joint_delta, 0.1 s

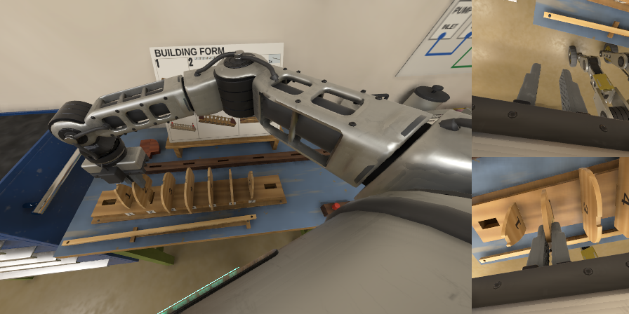R joints 86 -10 -99 68 -90 81 -83, 418 121 117, 0 0 -100, -32 -95 0, 6. L joints 72 87 -68 124 91 -94 18, 328 361 197, 0 0 -100, -33 -94 0, 28. Torso joints 485. Base. Head -25 52. Camera 108 -32 504, 56 -26 -78, -43 -91 0

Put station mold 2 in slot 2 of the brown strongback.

R495497497492498497496494 B500500500
